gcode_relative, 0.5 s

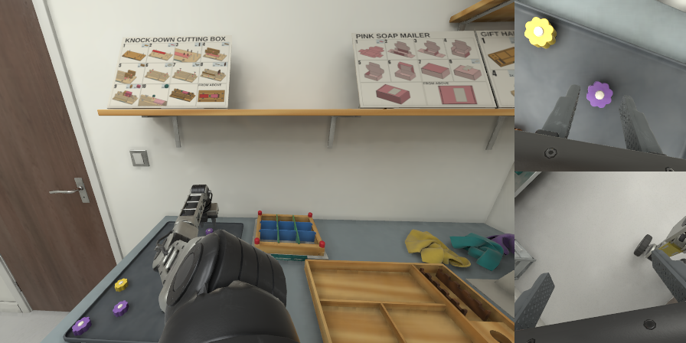R 272 -289 341, -32 -34 -88, -73 68 0, 110. L -50 806 60, 4 34 -94, 99 -10 0, 45. Base. Head 80 18. Camera 56 92 539, 17 94 -31, 98 -17 0

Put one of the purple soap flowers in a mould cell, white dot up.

T2 G91 G1 X0.6 Y0.9 Z-8.6
